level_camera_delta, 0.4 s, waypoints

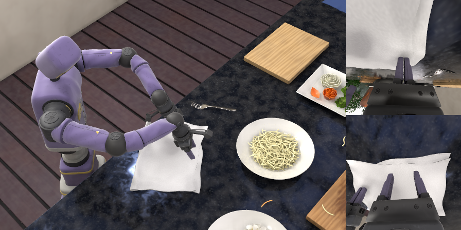R -14 1365 1002, 31 95 -3, -9 0 -100, 44. L -62 1424 1170, 40 91 -8, 20 0 98, 2. Camera 1440, -5 75 65, 100 6 0

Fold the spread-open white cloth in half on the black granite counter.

R500500500500500500500 L500485500498492505505
